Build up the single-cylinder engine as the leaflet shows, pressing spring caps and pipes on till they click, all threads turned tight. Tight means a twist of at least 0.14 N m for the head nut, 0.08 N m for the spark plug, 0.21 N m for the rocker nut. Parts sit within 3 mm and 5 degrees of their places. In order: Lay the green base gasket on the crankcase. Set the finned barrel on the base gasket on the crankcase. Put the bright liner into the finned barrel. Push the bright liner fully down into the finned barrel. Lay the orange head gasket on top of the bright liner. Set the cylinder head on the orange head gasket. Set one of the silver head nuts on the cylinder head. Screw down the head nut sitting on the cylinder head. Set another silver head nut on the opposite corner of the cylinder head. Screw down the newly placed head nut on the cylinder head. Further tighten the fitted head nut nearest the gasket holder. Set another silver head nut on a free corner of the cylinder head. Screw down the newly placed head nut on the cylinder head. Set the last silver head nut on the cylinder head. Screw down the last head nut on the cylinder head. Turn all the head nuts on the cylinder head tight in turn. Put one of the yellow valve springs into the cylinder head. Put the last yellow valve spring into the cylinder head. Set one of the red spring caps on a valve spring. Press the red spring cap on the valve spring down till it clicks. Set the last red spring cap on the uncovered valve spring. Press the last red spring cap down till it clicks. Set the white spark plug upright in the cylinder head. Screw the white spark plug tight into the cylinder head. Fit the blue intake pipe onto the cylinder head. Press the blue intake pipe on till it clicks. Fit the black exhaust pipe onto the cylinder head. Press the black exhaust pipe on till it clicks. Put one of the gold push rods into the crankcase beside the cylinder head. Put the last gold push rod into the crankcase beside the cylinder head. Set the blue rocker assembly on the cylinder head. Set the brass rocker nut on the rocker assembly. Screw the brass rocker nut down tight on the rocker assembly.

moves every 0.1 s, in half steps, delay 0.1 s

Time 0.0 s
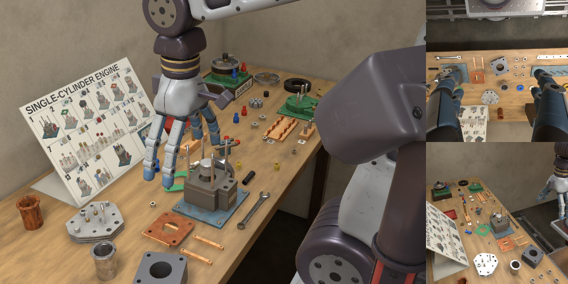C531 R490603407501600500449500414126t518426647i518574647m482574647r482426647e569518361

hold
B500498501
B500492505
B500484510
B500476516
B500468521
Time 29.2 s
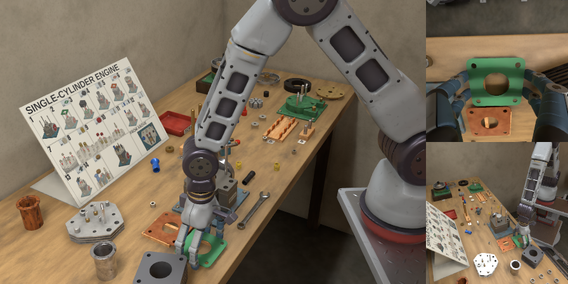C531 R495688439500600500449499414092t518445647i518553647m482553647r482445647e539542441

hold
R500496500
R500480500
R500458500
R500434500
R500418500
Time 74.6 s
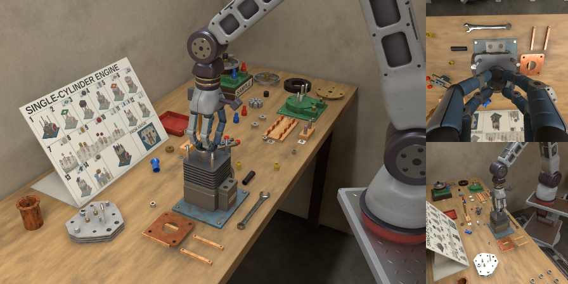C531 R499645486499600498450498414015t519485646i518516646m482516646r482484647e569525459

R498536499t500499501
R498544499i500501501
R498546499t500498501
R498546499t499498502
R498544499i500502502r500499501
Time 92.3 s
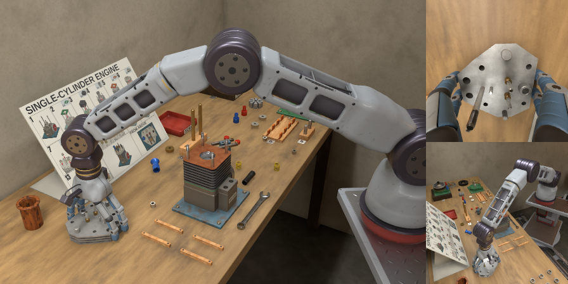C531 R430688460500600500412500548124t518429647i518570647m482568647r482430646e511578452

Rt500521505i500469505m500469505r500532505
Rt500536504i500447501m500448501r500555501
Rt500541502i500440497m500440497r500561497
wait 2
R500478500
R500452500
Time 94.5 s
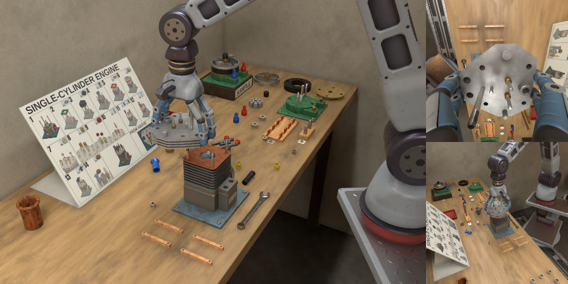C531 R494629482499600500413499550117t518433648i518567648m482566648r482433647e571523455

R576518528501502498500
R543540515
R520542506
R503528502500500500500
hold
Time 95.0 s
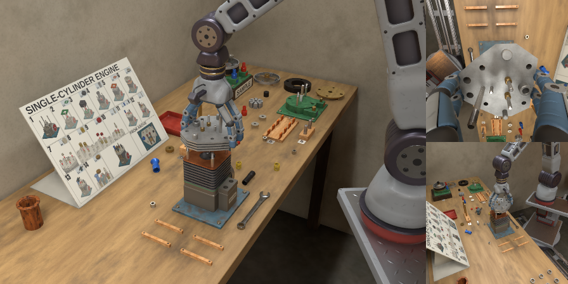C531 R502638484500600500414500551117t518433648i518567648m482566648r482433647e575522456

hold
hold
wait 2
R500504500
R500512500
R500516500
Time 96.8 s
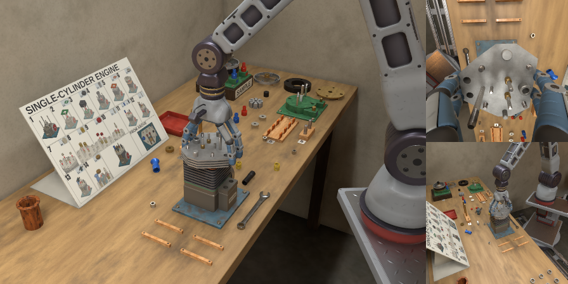C531 R502650484500600500414500551117t518433648i518567648m482566648r482433647e568525459

R500496500
hold
R500500500t500529503i500454501m500455501r500544501
Rt500510502i500484503m500485503r500515503
Rt500499500i500501500m500501500r500500501
Rr500499500
hold
Rt500500501i500500501m500500501r500501501
Rt500498501i500501501m500502501r500499501
Rr500498501
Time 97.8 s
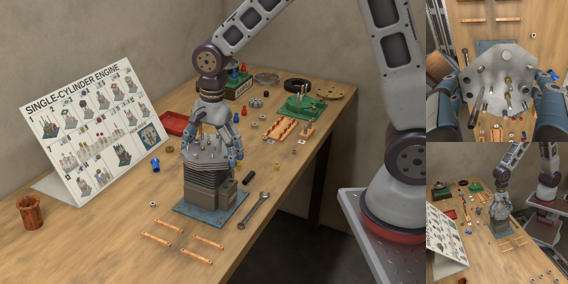C531 R502650484500600500414499551126t518428648i518571648m482571648r482429647e568525459

Rt500498500
hold
Rt500501500
Rt500501500
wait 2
R500480500
R500454500i500499500
R500418500t500499500
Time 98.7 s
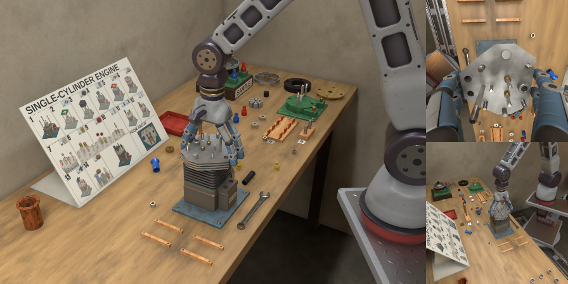C531 R502644484500600501414499551126t518428648i518570648m482571648r482428648e571524458

R498398503500504500500t500498499i500502499m500501499r500499499
R495402518500524500500i500503499m500502499
R486430534498548499500i500503499r500498499
R478466553498572499500i500502499m500502499
R474492565498586499500
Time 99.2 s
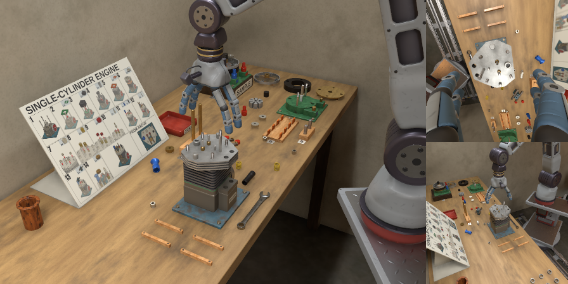C531 R499626491500600500433500575126t518426647i518573647m482573647r482426647e577521457

R472508573500594500500
R470518572500596500500i500501500
R471538570500594500500
R473560567500590500500
R476588559502578501500
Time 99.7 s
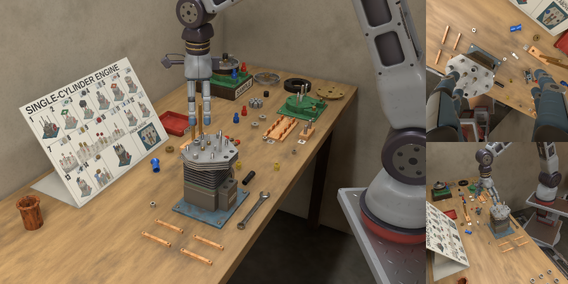C531 R492634509501600500511500599126t518426647i518574647m482574647r482426647e565528468

R480610547502562501500
R487624533500544500500
R492628522500528500500
R496628512502516501500
R497622505502508501500
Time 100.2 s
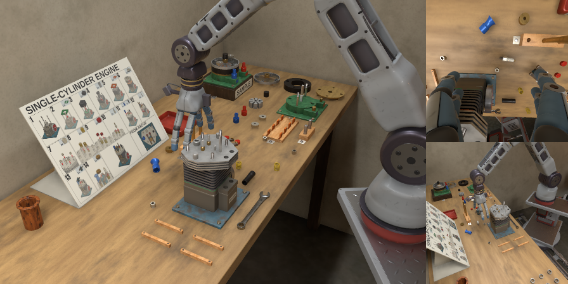C531 R489668517501600500547500588126t518426647i518574647m482574647r482426647e549541479

R499596502
R499564502
R500530500
R500510500
hold
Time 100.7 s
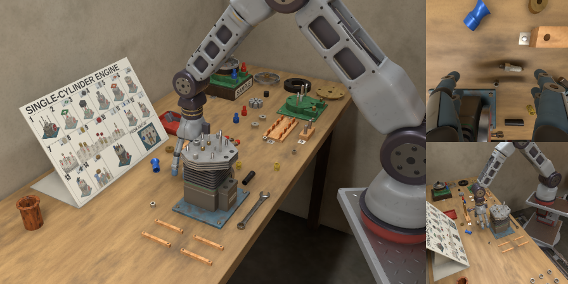C531 R488680518501600500548500588126t518426647i518574647m482574647r482426647e543548483

hold
Rt500498499i500502499m500496500r500504500
Rm500488502r500511502
Rm500471506r500529506
Rm500471505r500529505
Rm500471503r500529503
Rm500478499r500522499
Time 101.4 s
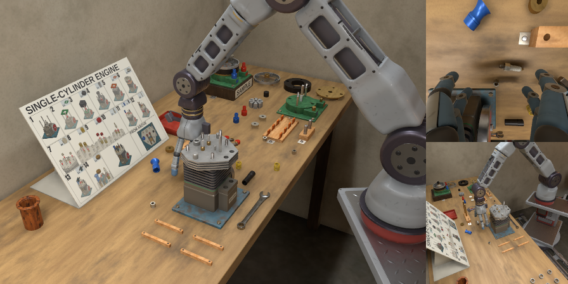C531 R489680518500600500548500588126t518424646i518576646m482543652r482456652e543548483

Rm500484498r500516498
Rm500488497r500513497
Rm500490496r500510496
Rr500508497
Rr500504498
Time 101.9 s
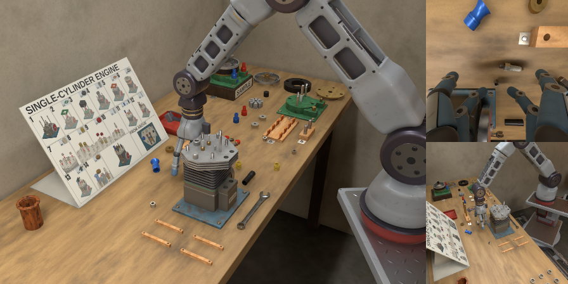C531 R489680518500600500548500588126t518424646i518576646m482524648r482476648e543548483

Rr500502499
R500504500500502500500t500499500
R499520497
R498536496500504500500
R499542497t500498500
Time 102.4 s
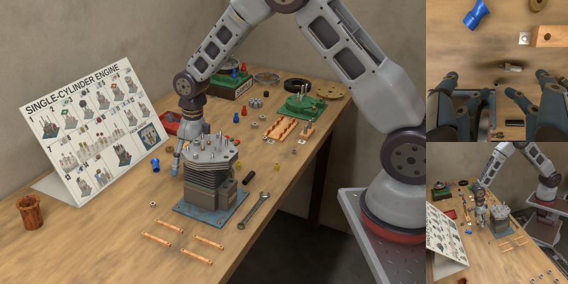C531 R488682517500600500549500587126t518423646i518576646m482522647r482479647e541550484

R500536500t500497500
R500522500t500497499
R500508500t500498499
Rt500500499
Rt500499500
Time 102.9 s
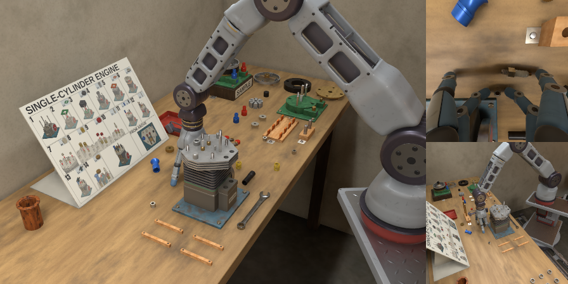C531 R488689517500600500550500587126t518420645i518576646m482522647r482479647e539553485

Rr500503501
Rt500499500m500497501
hold
Rt500498499r500503500
Rt500499499m500498500
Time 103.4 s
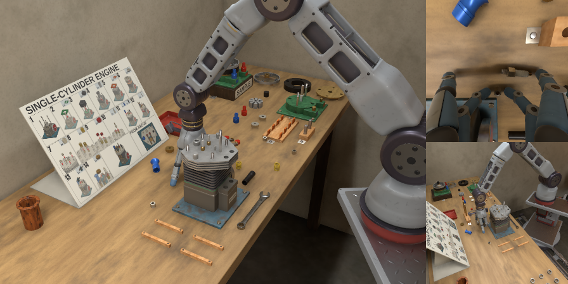C531 R488688517500600500550500587126t518418645i518576646m482520648r482481648e539553485

Rm500499500r500501500
Rr500499501
Rt500501501m500501501
Rr500498501
hold
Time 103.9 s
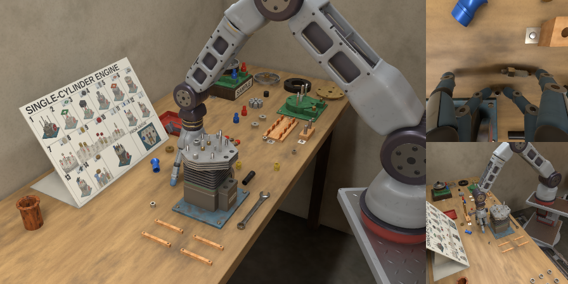C531 R488688517501600500550500587126t518418644i518576646m482519648r482482648e539553485

Rt500500499m500502501r500497501
hold
hold
Rt500505502
R500502500t500505502
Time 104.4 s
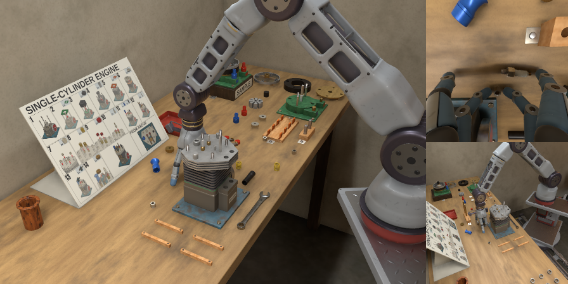C531 R488688517501600500550500587126t518419644i518576646m482519648r482482648e539553485

hold
hold
hold
Rt500499500m500492499r500508499
Rm500487497r500512497
Rm500488497
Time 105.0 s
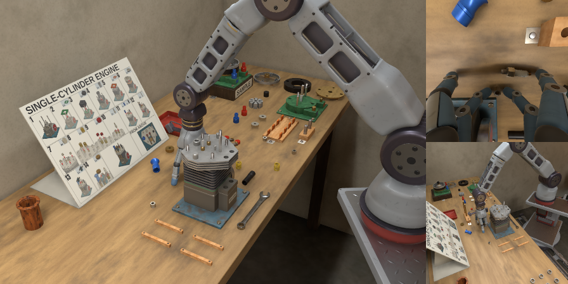C531 R488688517501600500550500587126t518423646i518576646m482513647r482487647e539553485

Rm500492498
hold
hold
hold
hold
hold
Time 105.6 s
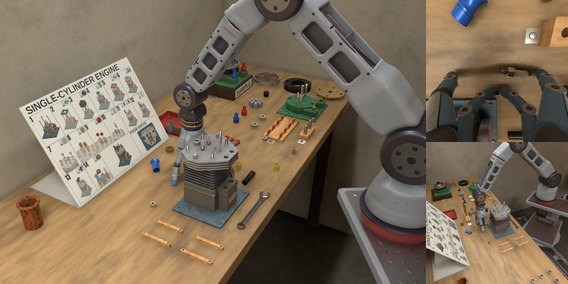C531 R488688517501600500550500587126t518423646i518576646m482513648r482487647e539553485

R500480500
R500456500
R500420500
R500394500
R500376500
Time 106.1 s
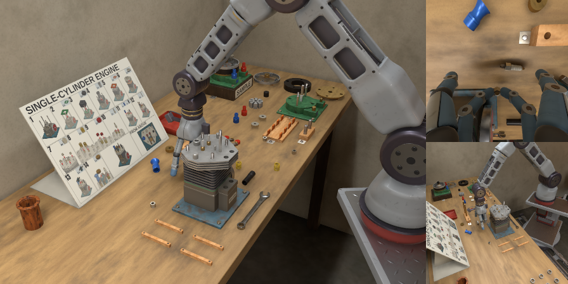C531 R488670517500600500550500587126t518423646i518576646m482513648r482487647e546545481

R499374497500498500500
R502372494500490500500
R505374486498478499500
R509386472498456499500
R512400457500434500500
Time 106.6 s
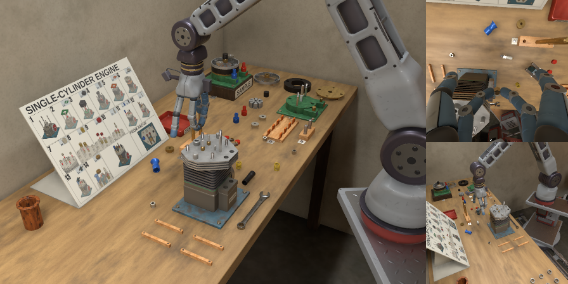C531 R490639513500600500528500596126t518423646i518576646m482513648r482487647e560532472

R518424446501418498500
R520448443501412498500
R520466443498410499500
R520476443498408499500
R519486445500408500500
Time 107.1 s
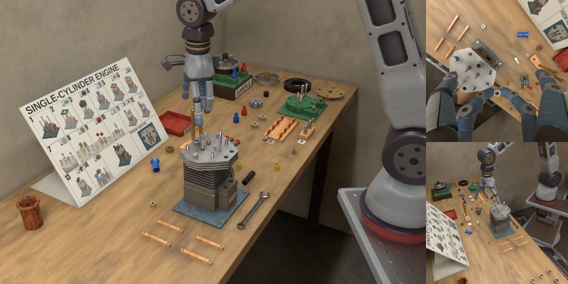C531 R495627498500600500451500587126t518423646i518576646m482513648r482487647e571524462

R520490443500408500500
R520494443500408500500
R519496440500408500500
R519496440500408500500
R520496443498408499500
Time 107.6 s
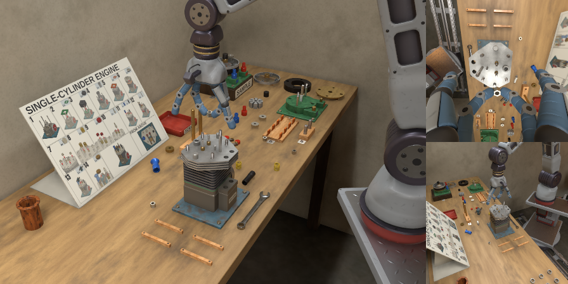C531 R499626485500600500405499530126t518423646i518576646m482513648r482487647e579521455

R520498443498408499500
R520504443500410500500
R518526449500420500500
R514548459500434500500
R507558476498460499500
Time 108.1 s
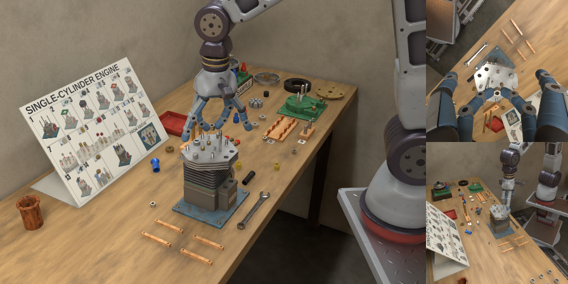C531 R504631471500600500409500458126t518423646i518576646m482513648r482487647e582519451

R504548491500484500500
R501530498500496500500
hold
hold
hold
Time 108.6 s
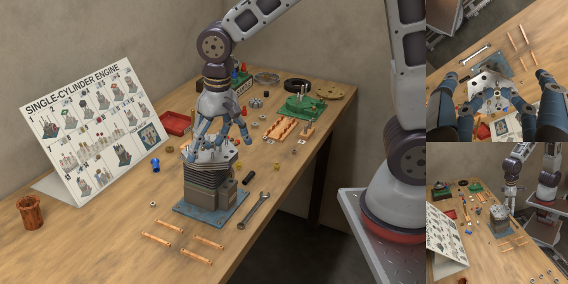C531 R504637470500600500413500451126t518423646i518576646m482513648r482487647e579520451

hold
Rt500508501i500495500
Rt500518503i500490502
Rt500538506i500472507
Rt500552501i500471505
Rt500546497i500471503
Ri500471500
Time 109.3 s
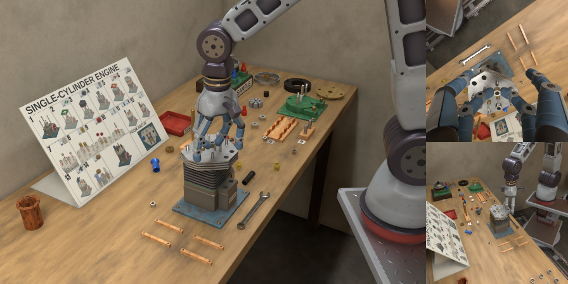C531 R504637470500600500413500451065t518468651i518549652m482513648r482487647e579520451

Ri500472497
Ri500475495
hold
hold
R500514500499500502500
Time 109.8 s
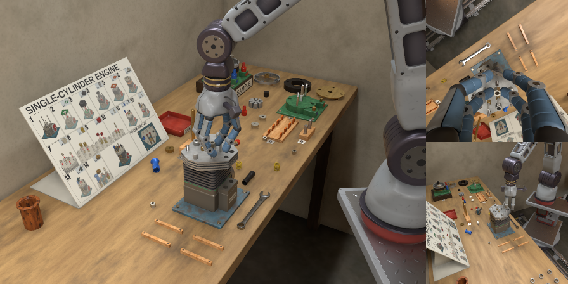C531 R504637470500600500413500451011t518487646i518514647m482513648r482487647e579520451

R500526500496502502500
R500526500
R500520500
R500520500
R500520500
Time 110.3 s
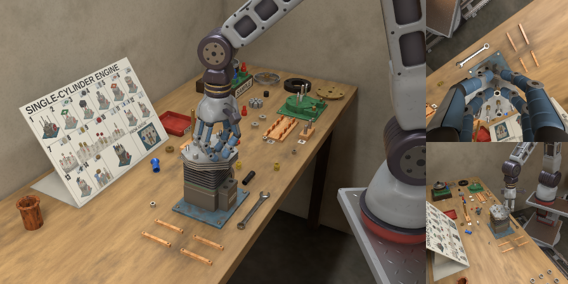C531 R504643470499600498413498452011t518487646i518514647m482513648r482487647e576521452

R500512500
hold
R500502500
hold
Rt500501500i500498500m500498499r500502499
R500502500503502499500t500503499i500495498m500493497r500506498
R497502501504506498500t500509497i500486495m500484493r500515494
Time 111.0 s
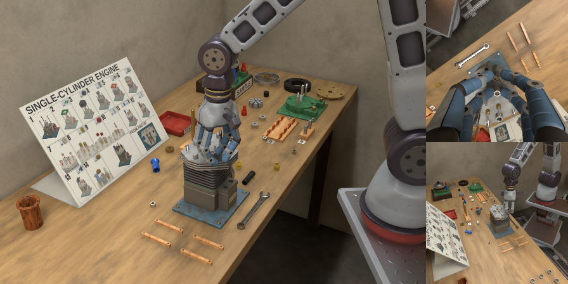C531 R504645470499600499412499452008t518488646i518512646m482513647r482487647e575521452

R496502499502516497500t500515493i500478489m500474487r500525488
R494502498501534498500t500515492i500479488m500471484r500528485
R489500498500566500500t500496502i500506503m500500499r500501500
R487500498497596501500t500495503i500508504r500501500
R484500501487610501500r500502500
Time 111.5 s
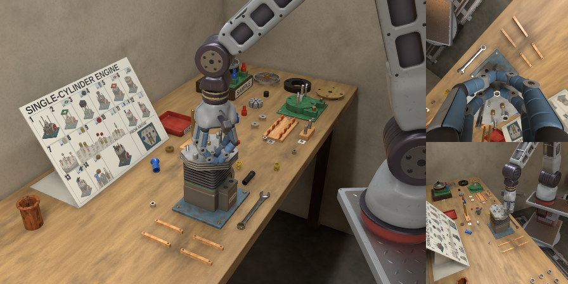C531 R502645469500600500400500495001t518491646i518507645m482513647r482487647e573522452

R485498507477610506500t500497501r500503499
R489496512469608513500t500499500m500497500
R493494514466606521500r500504499
R495496514473606525500t500501500i500499500m500496500
R498496513484604523500m500495499
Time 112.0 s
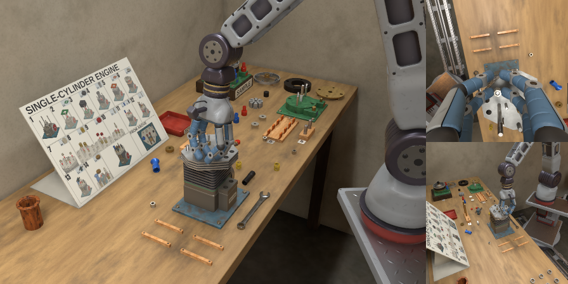C531 R499644471478596484441500580007t518488647i518512647m482513648r482487648e578521455

R499498509495588507500r500505498
R495500507501570488500m500495498r500506498
R494504505504560481500m500494498
R497502505504550483500i500501500r500506498
R498502503502528489500m500493497r500506497
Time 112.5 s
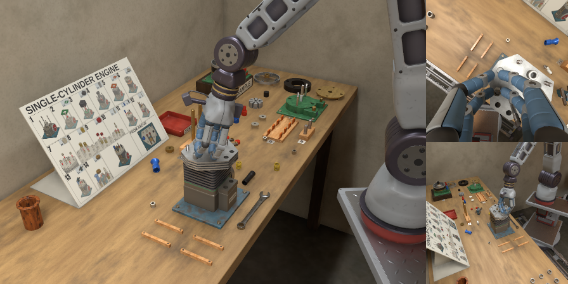C531 R498644474477597499496500600003t518489647i518508646m482513648r482487647e580520453

R499502502501510496500i500503501r500507497
R500500500i500501500m500493497
Rm500493497
Rt500497500i500503500m500495497r500505497
R498502499500496500500t500494500i500506500m500499497r500501497
R498502499499490502500t500493500i500507500m500502497r500498498
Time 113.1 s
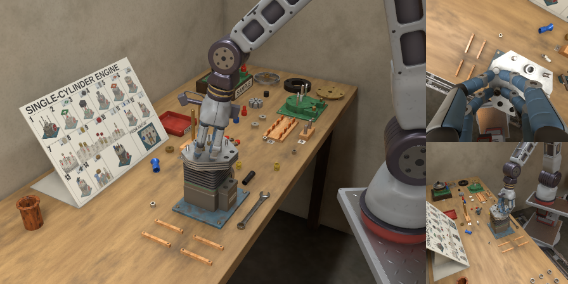C531 R498644474480598501503500600010t518487647i518513647m482513646r482487646e579520453

R501500498500478507500m500502498r500497498
R502498497499466512500m500503499r500497499
R505498493498450513500m500503501r500497501
R503500495497440515500i500501500m500503502r500497502
R506498495498434513500
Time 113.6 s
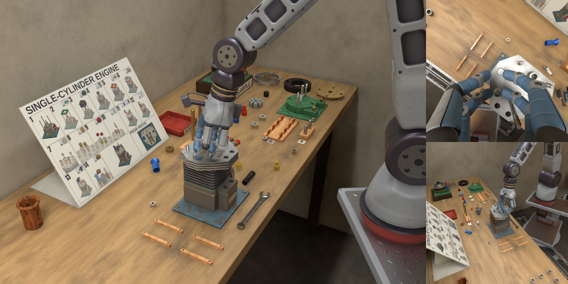C531 R498644473473596493474500597021t518482647i518519647m482517645r482483645e581520454

R504502491507418497500
R503506485519400479500
R503510485529392472500i500495499m500501500
R506508487535392473500
R511504491530390484500i500499500
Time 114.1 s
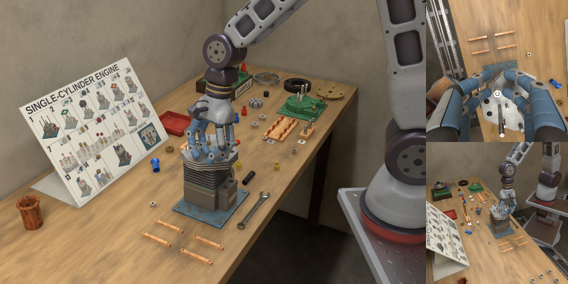C531 R500645470496600492408499539020t518482647i518518646m482518646r482482646e573522454

R515502496519388494500
R518500503508386498500
R517500504503390499500
R511500502500426500500
R504500501500468500500
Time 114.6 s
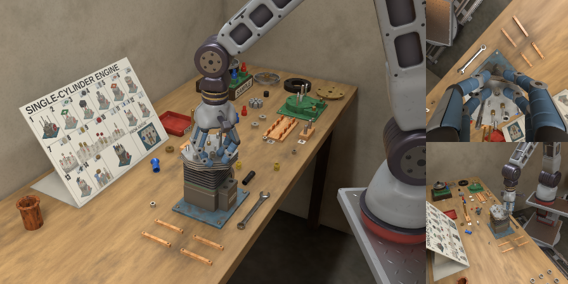C531 R504645470501600500412501453020t518482647i518518646m482519646r482482646e574522452

R500500500
hold
R500500500500502500500t500502500i500499500m500499500
R500500500500504500500t500505500i500496500m500496500r500504500
R498500499500508500500t500505500
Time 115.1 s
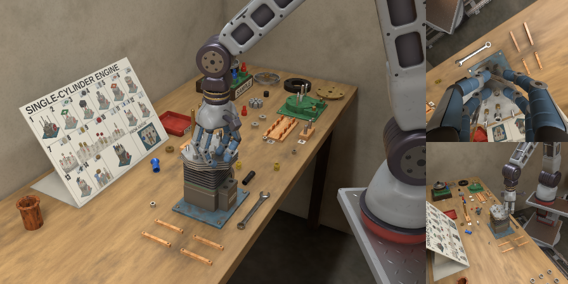C531 R504645470501600500414501448018t518484647i518517646m482518646r482482646e574522452

R497500498500518500500t500505500i500495500m500496500r500504500
R495500497500532500500i500495500m500496500r500504500
R489500498500564500500t500504499i500496499m500496499r500504499
R485500497499594502500t500514493i500480491m500480491r500521491
R484498501489610502500t500524486i500468480m500467480r500534479
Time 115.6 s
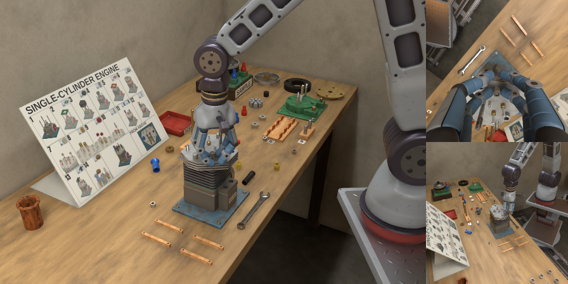C531 R502645470500600500400500490001t518492645i518509645m482513646r482486646e573522452

R485496504479612505500i500470480m500466479r500536478
R489496509471610514500t500513492i500480488m500473485r500528484
R490494510468610522500t500506497i500491495m500483492r500518492
R494494513472610527500t500499500i500501500m500493497r500508497
R496496512481608524500t500494502i500507503m500499500r500502500
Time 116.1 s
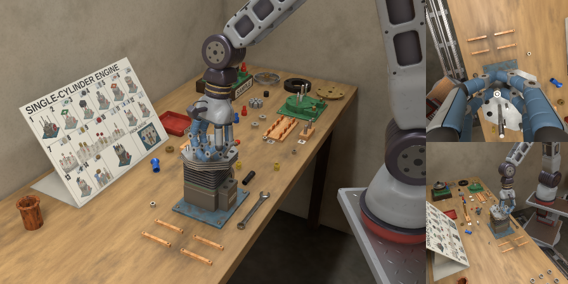C531 R499644472475596486446499584000t518493644i518506643m482512645r482488645e578521455

R498496511493592510500i500506502
R497500508498570492500t500500499i500500499m500493497r500508497
R495502507501560481500t500515492i500480489m500475487r500525487
R495502507501552481500t500527483i500464474m500459472r500540472
R498500503502532489500t500531477i500459464m500452459r500548458
